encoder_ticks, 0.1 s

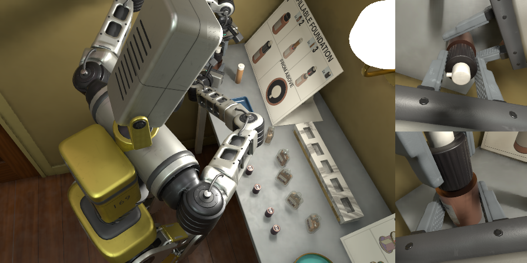R joints 76 -18 -112 65 -1 -56 -74, 531 246 38, 86 45 -26, 46 -89 0, 45. L joints 113 37 -121 78 -68 78 111, 527 244 96, 0 0 -100, -97 23 0, 38. Torso joints 319. Base. Camera -140 -389 943, 38 40 -83, 78 -63 5
2914,1845,773,2790,2038,1410,1206,45,3328,2469,672,2939,1269,2935,3310,38,319,0,0,2048

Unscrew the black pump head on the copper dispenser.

2915,1845,774,2791,2039,1410,1205,35,3356,2457,626,2939,1302,2913,3595,28,319,0,0,2048
